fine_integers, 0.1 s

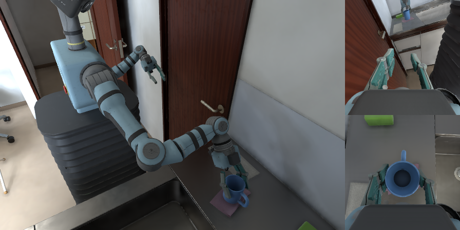R 326 -628 72, 2 -57 -82, -100 -4 1, 66. L 408 84 136, 2 -94 -35, -96 7 -26, 42. Camera -91 -896 745, 40 67 -62, 86 -51 0
32563,-62841,7160,19130,-18380,5957,6578,40789,8445,13623,13070,-16908,12007,4179

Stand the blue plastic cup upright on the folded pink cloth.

32579,-62857,6734,19137,-18436,6044,5818,40789,8463,13619,13052,-16892,12024,4181
